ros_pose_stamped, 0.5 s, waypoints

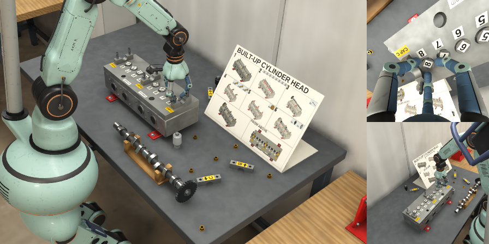R 395 -70 970, 1 0 -100, 86 50 1, 33, tips 0 -26 147, 22 12 146, -20 12 147. Base. Camera -476 -1208 1988, 49 61 -62, 79 -62 1
pose: {position: {x: 0.3948, y: -0.0702, z: 0.9705}, orientation: {x: 0.499, y: 0.867, z: 0.001, w: 0.004}}
gripper: {position: 0.0333}
thumb: {thumb_x: 0.0000, thumb_y: -0.0256, thumb_z: 0.1468}
index: {index_x: 0.0216, index_y: 0.0120, index_z: 0.1465}
middle: {middle_x: -0.0204, middle_y: 0.0118, middle_z: 0.1470}
base: {forward: 0.0000, left: 0.0000, turn_left: 0.000}

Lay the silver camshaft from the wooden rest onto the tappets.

pose: {position: {x: 0.3841, y: -0.0772, z: 1.0106}, orientation: {x: 0.525, y: 0.851, z: -0.007, w: -0.004}}
gripper: {position: 0.0476}
thumb: {thumb_x: 0.0000, thumb_y: -0.0325, thumb_z: 0.1468}
index: {index_x: 0.0282, index_y: 0.0165, index_z: 0.1465}
middle: {middle_x: -0.0283, middle_y: 0.0160, middle_z: 0.1469}
